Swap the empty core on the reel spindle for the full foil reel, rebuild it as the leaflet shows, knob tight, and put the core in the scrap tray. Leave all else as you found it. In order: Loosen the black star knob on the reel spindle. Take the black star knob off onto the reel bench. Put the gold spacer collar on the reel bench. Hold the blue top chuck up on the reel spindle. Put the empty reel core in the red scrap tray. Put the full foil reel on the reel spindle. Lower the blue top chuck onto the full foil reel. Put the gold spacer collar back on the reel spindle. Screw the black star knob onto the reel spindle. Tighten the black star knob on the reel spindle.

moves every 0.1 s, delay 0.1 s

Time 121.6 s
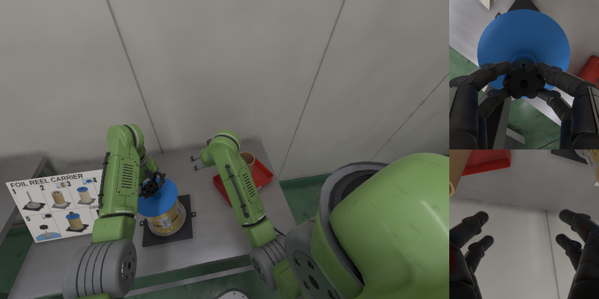C548 R484649370475582551410500456089t519447647i518553647m482553647r482448647e530633277 L432657344500600500561500579028t518521645i518477645m482479645r482522646e443606268

L500499498500556500500t500495499i500509498m500508498r500491498
L500499498500552500500t500501500i500499500m500499500r500501500
L500499498500534500500t500501500i500499500m500499500
L500499498500514500500t500502500i500499500m500499500r500501500
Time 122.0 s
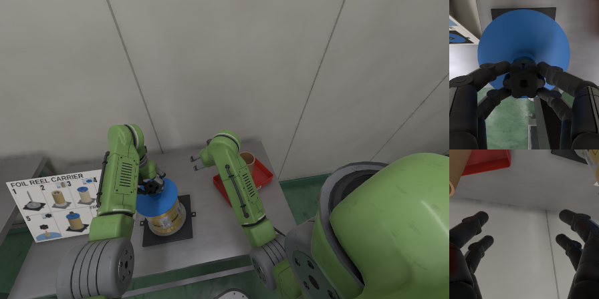C548 R484649371475582551410500456089t519447647i518553647m482553647r482448647e530633277 L432657344500600500600500506032t518523646i518475646m482477646r482524646e443602268

Lt500502500i500499500m500498500r500501500
Lt500506500i500496500m500494500r500505500
Lt500507500i500493500m500492500r500508500
Lr500506500
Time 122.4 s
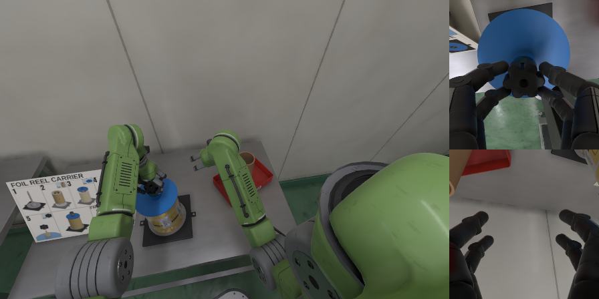C548 R484649371475582551410500456089t519447647i518553647m482553647r482448647e530633278 L432657344500600500600500501039t518527646i518472646m482473646r482528646e443601268

Lt500504500i500497500
L500499499500498500500t500502501m500498501
L500499499500490500500
L500499498500479500500
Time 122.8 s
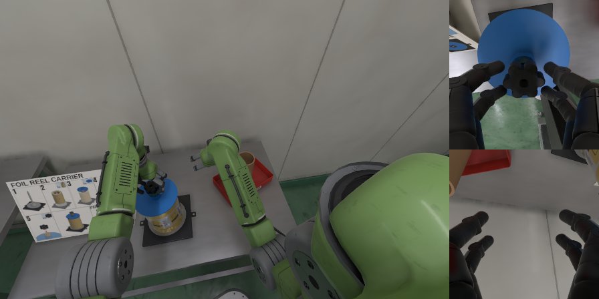C548 R484649371475582551410500456089t519447647i518553647m482553647r482448647e530633278 L432657344500600500600500503049t518532646i518467646m482468646r482532646e443601268

L500500498500465500500
L500500499501453500500
L500499499501447500500
L499499498500445500500
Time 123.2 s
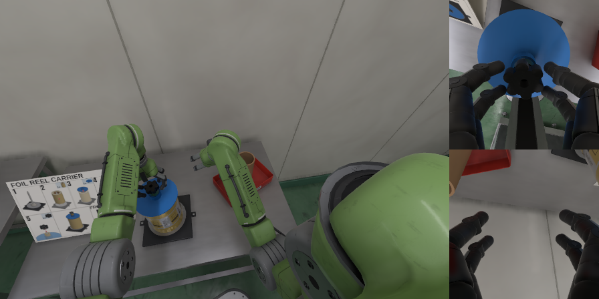C548 R484649371475582551410500456089t519447647i518553647m482553647r482448647e530633278 L432657344500600500584500554049t518532647i518467646m482468647r482532646e443604268

L500499498500445500500
L500500499500445500500
L501500499500445500500
L500499499500445500500
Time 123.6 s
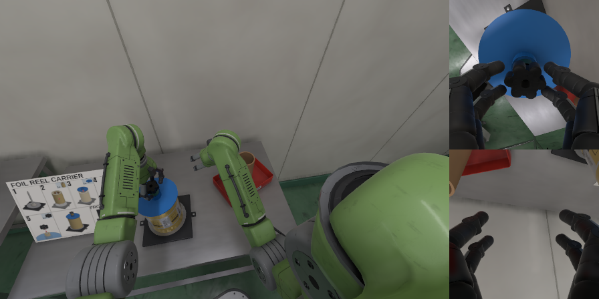C548 R484649371475582551410500456089t519447647i518553647m482553647r482448647e530633278 L432657344500600500521500598049t518532647i518467646m482468647r482532646e443608268

L500499499500446500500
L500499499500445500500
L500499498500445500500
L500499498500445500500
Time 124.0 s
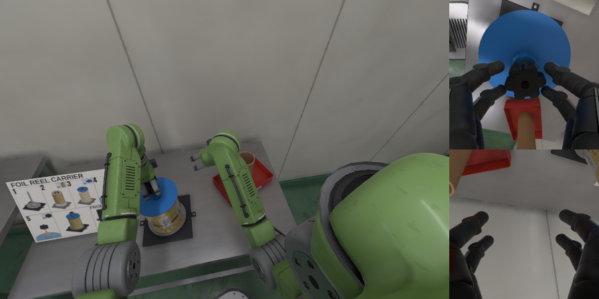C548 R484649371475582551410500456089t519447647i518553647m482553647r482448647e530633278 L432657344500600500446500584049t518532647i518467646m482468647r482532646e443612269

L500499499500445500500
L500500499500446500500
L500500499500446500500
L500499499500445500500
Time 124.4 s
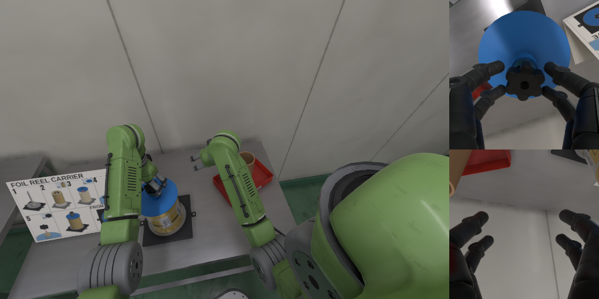C548 R484649371475582551410500456089t519447647i518553647m482553647r482448647e530633278 L432657344500600500403500523049t518532647i518467646m482468647r482532646e443615270

L500499499500445499500
L500499498500445500500
L500499498500445500500
L500499499501447500500t500497500i500502501m500503500r500498500
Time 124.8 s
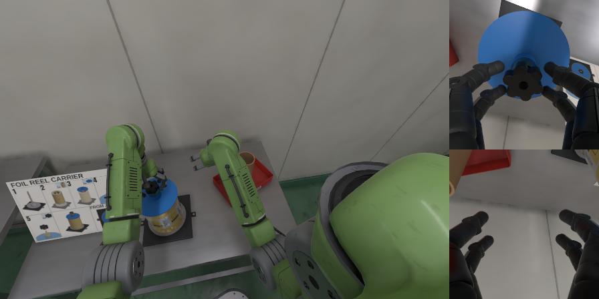C548 R484649371475582551410500456089t519447647i518553647m482553647r482448647e530633278 L432657344500600500415500447049t518532647i518467646m482468647r482532646e443618271

L500499499500457500500t500491500i500508501m500509500r500492500
L500499498500470500500t500495500i500505500m500505500r500495500
L500499499500483500500t500491498i500513497m500513497r500487497
L500500498500491500500t500498500i500503500m500502500r500499500
